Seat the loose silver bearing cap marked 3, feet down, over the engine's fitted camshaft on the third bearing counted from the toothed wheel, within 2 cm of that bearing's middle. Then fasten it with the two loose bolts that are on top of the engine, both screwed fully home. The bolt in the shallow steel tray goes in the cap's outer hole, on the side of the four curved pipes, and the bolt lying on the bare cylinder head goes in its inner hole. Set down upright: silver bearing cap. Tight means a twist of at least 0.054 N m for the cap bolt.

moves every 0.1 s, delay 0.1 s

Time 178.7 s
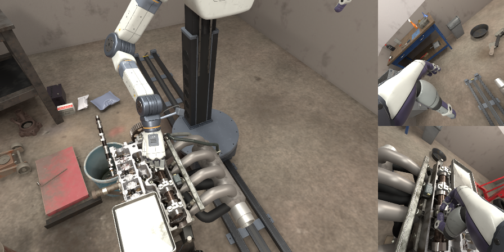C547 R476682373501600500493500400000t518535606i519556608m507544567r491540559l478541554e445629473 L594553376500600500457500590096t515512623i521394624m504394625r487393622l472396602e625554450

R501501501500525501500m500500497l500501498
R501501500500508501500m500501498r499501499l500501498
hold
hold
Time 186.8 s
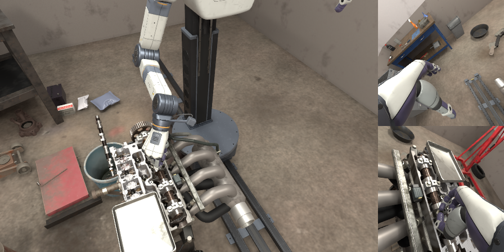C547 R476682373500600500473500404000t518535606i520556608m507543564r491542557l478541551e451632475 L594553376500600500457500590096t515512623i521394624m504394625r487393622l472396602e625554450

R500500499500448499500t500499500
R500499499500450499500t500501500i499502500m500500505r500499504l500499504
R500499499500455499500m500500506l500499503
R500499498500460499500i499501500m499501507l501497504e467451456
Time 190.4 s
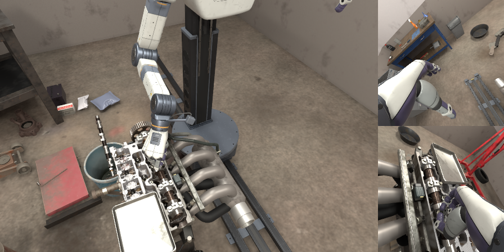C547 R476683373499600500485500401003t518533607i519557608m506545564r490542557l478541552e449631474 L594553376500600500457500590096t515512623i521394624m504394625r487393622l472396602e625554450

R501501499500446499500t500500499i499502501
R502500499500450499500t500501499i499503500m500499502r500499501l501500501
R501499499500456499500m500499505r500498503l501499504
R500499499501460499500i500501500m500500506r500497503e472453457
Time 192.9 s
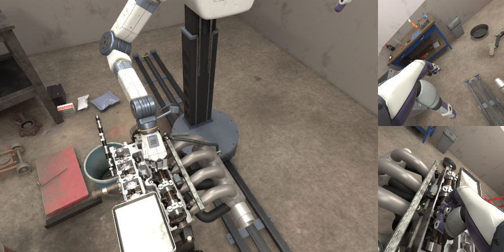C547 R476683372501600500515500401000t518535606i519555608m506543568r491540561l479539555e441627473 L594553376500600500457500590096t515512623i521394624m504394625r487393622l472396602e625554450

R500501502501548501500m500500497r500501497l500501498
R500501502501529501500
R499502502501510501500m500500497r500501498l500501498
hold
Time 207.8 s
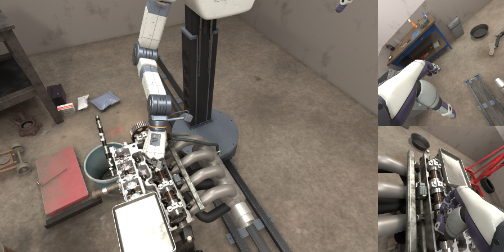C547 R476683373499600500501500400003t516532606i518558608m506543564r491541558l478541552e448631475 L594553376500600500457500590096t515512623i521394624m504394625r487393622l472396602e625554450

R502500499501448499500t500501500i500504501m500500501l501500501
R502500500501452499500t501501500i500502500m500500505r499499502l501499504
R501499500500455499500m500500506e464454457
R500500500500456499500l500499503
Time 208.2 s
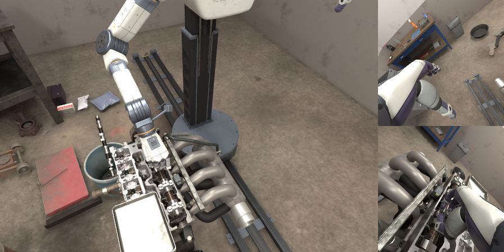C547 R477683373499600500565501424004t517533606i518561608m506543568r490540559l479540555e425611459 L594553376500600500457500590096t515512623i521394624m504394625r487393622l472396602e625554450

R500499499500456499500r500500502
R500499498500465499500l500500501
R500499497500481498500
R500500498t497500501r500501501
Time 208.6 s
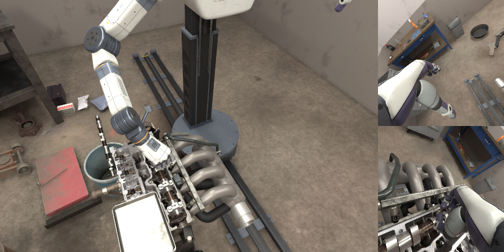C547 R477683373500600500592500461003t520533606i518561608m506543570r490540561l478539556e425607450 L594553376500600500457500590096t515512623i521394624m504394625r487393622l472396602e625554450

Rr500501501
Rt496500501
Rt498504500i500495500m500501504r500500504l500500503
hold
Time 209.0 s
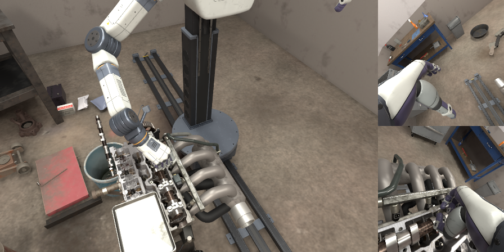C547 R477683373500600500592500462002t519534606i518560608m506543571r490540563l478539557e425607450 L594553376500600500457500590096t515512623i521394624m504394625r487393622l472396602e625554450

R500501497500500500500i500495500
Rt498501500i500500499
R500501498499510500500t498501499i500497498
R500501498499527500500t498504497i501494497m500500497r500500497l501500498e499512524
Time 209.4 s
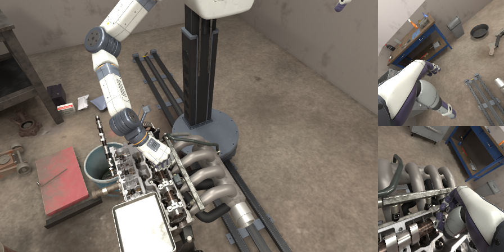C547 R477683373500600500590500457000t520535606i518557608m506544574r490540566l478539560e425607450 L594553376500600500457500590096t515512623i521394624m504394625r487393622l472396602e625554450

R499501499500540500500t499507496i502492496e506524537
R499501500500544500500i501494497m500500497r500500497l501501497e515530540
R499501500500545500500t501508496i501494497m500500497r500500497
R499501500500548500500m500500497r500500497l500500498e544543540
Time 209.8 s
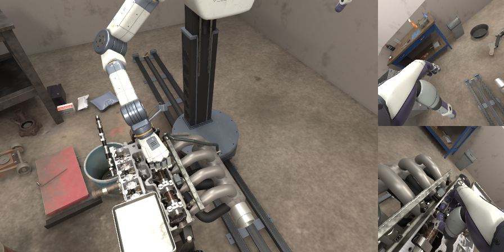C547 R477683372500600500551500414000t518535606i519555607m506544570r490540562l479540556e430618465 L594553376500600500457500590096t515512623i521394624m504394625r487393622l472396602e625554450

R499501501500552500500m500500497r500500497l500500498
R499501501500555501500m500500497r500500497l500500498
R500501501500554501500
R501501501500539501500m500500497r500501498l500501498e554519505
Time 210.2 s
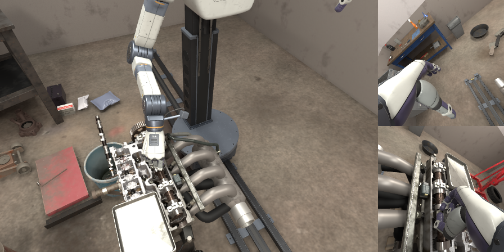C547 R476683373501600500478500403000t518535606i519556607m506544566r490540559l479540554e459636477 L594553376500600500457500590096t515512623i521394624m504394625r487393622l472396602e625554450

R500501501500518501500
hold
Rt503508496i501493497m500501498r499501498l500501498
R498501501501500500500r499501499
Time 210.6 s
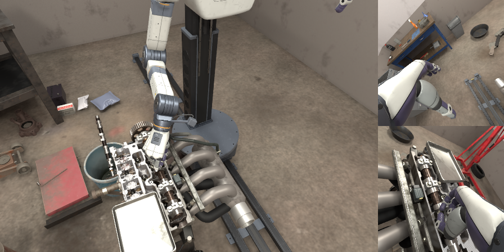C547 R477683373500600499462499407000t517535606i519556608m506544564r490541557l478541552e465637477 L594553376500600500457500590096t515512623i521394624m504394625r487393622l472396602e625554450

Rt501503499i500497499m500500499r500501500l500500499
R499502501501499500500t500499500i500501500m500499501r501499501l500499501
R498502501501484501500t500497500i500503500
R498502500501463501500
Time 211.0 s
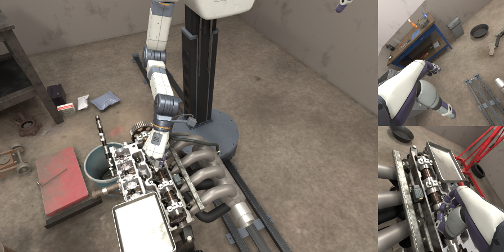C547 R476683373500600500469500405001t517534606i519556607m506544564r491541557l478541552e462636477 L594553376500600500457500590096t515512623i521394624m504394625r487393622l472396602e625554450

R499501499500450500500t500499500
R501500499500446499500
R503500499501449499500i499502500m500500503r500499502l500500502
R502500499501452499500i499502500m500500506r499499504
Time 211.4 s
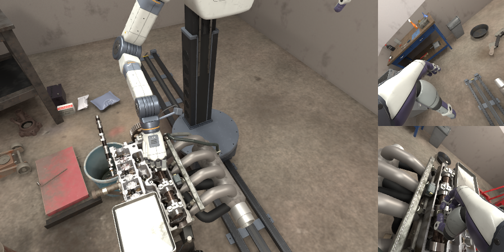C547 R476683372499600500539501408003t517533606i519559608m506544565r491540558l478541553e433620468 L594553376500600500457500590096t515512623i521394624m504394625r487393622l472396602e625554450

R501500500501455499500m500500506l501498503e465455457
R499499499500456499500m500500505l501498503
R500499499500457499500m500500502r500500502
R500499498500466498500t499500501m500500501
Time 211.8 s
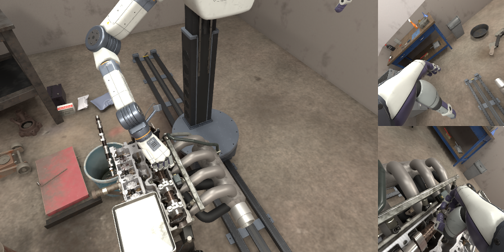C547 R477683373499600500585501448003t519534605i518561608m506543571r490540562l479539556e424607452 L594553376500600500457500590096t515512623i521394624m504394625r487393622l472396602e625554450

R500499498500482498500l500500501
R500500498t497499501r500501501
hold
Rt496499501
Rt497504501i500495500m500500503r500500503l500500502
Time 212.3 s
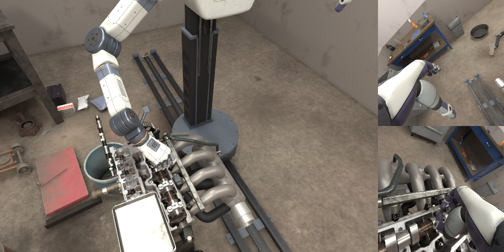C547 R477683373500600500592500462003t519534606i518561608m506543571r490540563l478539557e425607450 L594553376500600500457500590096t515512623i521394624m504394625r487393622l472396602e625554450

Rt498504500
Rt498504500i500495500
R500501497500500500500t498498500i500499500
R500501498500510500500t498501498i500497498r500500499
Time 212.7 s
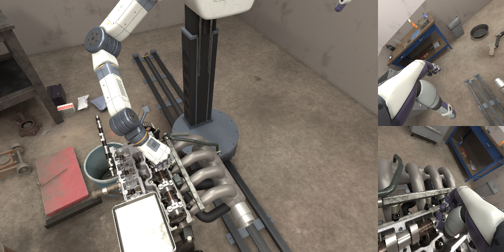C547 R477683373500600500592500461000t520535607i518557608m506543574r490540566l478539559e425607450 L594553376500600500457500590096t515512623i521394624m504394625r487393622l472396602e625554450

R500501498500527500500t498505497i501494497m500500497r500500497l501501498e499511523
R498501499500539500500t499508496i501493496e506522537
R499501500500544500500m500500497r500500497l501501497e515529540
R499501500500545500500t501509496m500500497r500500497
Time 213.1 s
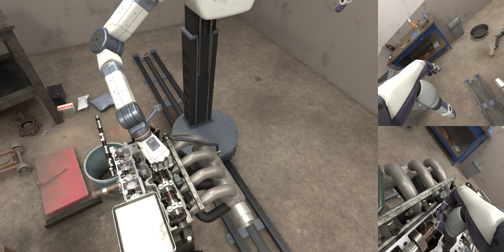C547 R477683372500600501564501423000t518535606i519555607m507543571r490540563l479540557e428614461 L594553376500600500457500590096t515512623i521394624m504394625r487393622l472396602e625554450

R499501501499548500500m500500497r500500497l500500498e544544541
R499501501500551501500m500500497r500500497l500500498
R499501501500554501500i501493497m500500497r500500497l500500498e571543527
R500501501500554501500
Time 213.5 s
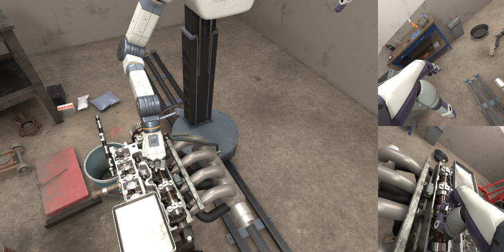C547 R476683373501600500497500400000t518535606i519556608m507543567r490540560l479540554e450632476 L594553376500600500457500590096t515512623i521394624m504394625r487393622l472396602e625554450

R500501501500540501500m500500497r500501497l500501498
R500502501501519501500
R498502501
Rt503508496m500501498r499501499l500501498
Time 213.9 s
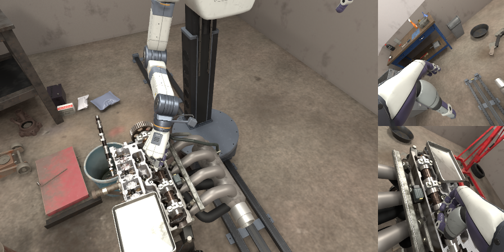C547 R477682373500600500462500408000t516535606i519556608m507543564r490541557l478541552e466637477 L594553376500600500457500590096t515512623i521394624m504394625r487393622l472396602e625554450

Rt503507496i501494496l500501499
Rt502503498i501497498m500501500r500501500
R498502501500498500500t500499500i500501500m500499501r501499501l500499501
R498502501500483500500t500497500i500503500l500499501
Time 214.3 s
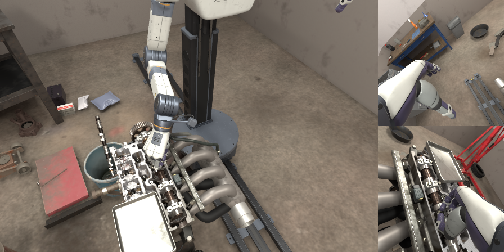C547 R477683373500600499463499407000t517535606i519555608m507544564r490541557l478542551e465637477 L594553376500600500457500590096t515512623i521394624m504394625r487393622l472396602e625554450

R498502500501463500500t499497500i499504500e441479494
R499501499501450500500
R500500499500446500500t500501500i499502501
R502500499500448499500i499502501m500500501l501500501
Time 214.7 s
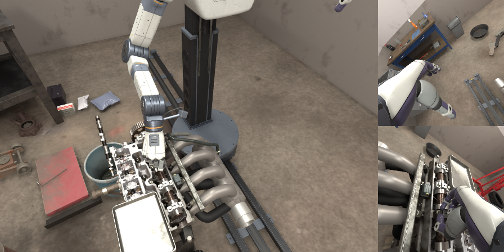C547 R476683373499600500523500403004t516532606i518559608m507543564r491540557l478541552e439625472 L594553376500600500457500590096t515512623i521394624m504394625r487393622l472396602e625554450

R502500500501452499500t501501500i500502500m500500505r500499502l500500503e449449457
R501500500501456499500m500500506r499501505l500500503
R500500499500457499500m500500505r499501504
R499499498500457499500r500500503l500500502
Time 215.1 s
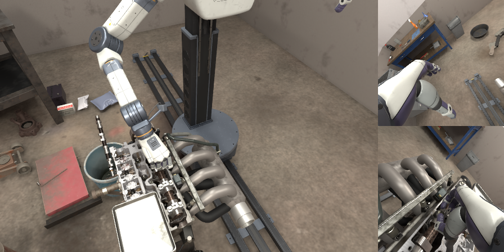C547 R477683373499600500577501436003t518534606i518561608m507543570r490541561l478541555e424608455 L594553376500600500457500590096t515512623i521394624m504394625r487393622l472396602e625554450

R499499498500466499500
R500499498500482499500t498499501r500499501
Rl501499501
Rt497499501
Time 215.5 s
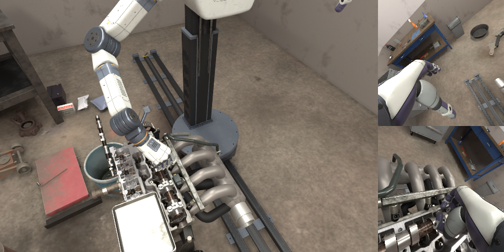C547 R477683373500600500592500462003t519534606i518561608m507543571r490540563l478541557e425607449 L594553376500600500457500590096t515512623i521394624m504394625r487393622l472396602e625554450

Rt496499501
Rt498504501i501495500m499500504r500500503l500499503
Ri500495500
Rt498499500i500495500
Ri500495500
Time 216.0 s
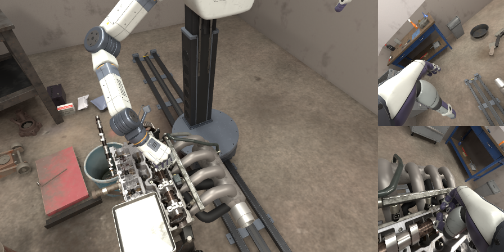C547 R477683373500600500592500461000t519535607i519557608m506543574r490540566l478539560e425607449 L594553376500600500457500590096t515512623i521394624m504394625r487393622l472396602e625554450

R500501498500510500500t498500499i500498499
R499501498500527500500t499504498i501497498m500501498r500501498l501500498e500511523
R498501499500539500500t499508496i501495496m500500497r500500497e507524537
R498501501500544500500t500508496m500500497r500500497l501500497e515531541
